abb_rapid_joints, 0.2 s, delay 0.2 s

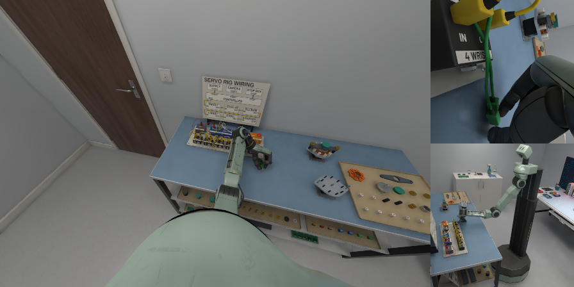R joints 22 31 71 -51 -104 38, 521 -353 22, -56 -8 -82, 11 -99 3, 8, tips 19 37 148, 21 75 151, 8 52 90, -13 48 79. Torso joints 621. Base. Head -8 50. Camera 107 -10 777, 64 -9 -76, -13 -99 0
MoveAbsJ [21.6,30.5,71.5,-51.5,-104.0,38.2], vmax, fine, tool0;
g_MoveTo 7.7;
Set_thumb [19.4,37.0,148.4];
Set_index [20.9,75.1,150.5];
Set_middle [8.2,52.5,89.9];
Set_ring [-13.2,48.3,79.4];
Set_torso [621.2];
Set_base [0.0,0.0,0.0];
Set_head [-7.6,49.8];

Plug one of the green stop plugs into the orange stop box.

MoveAbsJ [20.8,32.5,68.1,-51.1,-103.6,39.9], vmax, fine, tool0;
Set_thumb [19.5,36.8,148.4];
Set_index [20.9,75.0,150.5];
Set_middle [7.3,52.5,89.5];
Set_ring [-13.2,48.3,78.7];
Set_head [-7.5,49.8];
